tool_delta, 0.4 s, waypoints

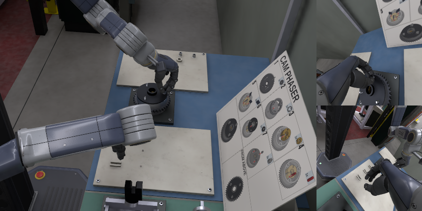R -65 689 559, 0 100 0, -28 0 96, 10, tips 15 35 125, 23 59 125, 6 60 125, -10 40 66, -21 39 60. L 53 723 843, 1 100 -1, -81 0 -59, 5, tips 15 -37 125, 23 -57 125, 6 -56 125, -10 -41 66, -22 -39 59. Base. Camera 802, 3 69 73, 100 -4 0

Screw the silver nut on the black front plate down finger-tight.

R500501500500500500501t500501500i501500500m500501500r500500500l500500500 L500500506500499510495t500496499i500503500m500504500r500500500l501500499 B500500500
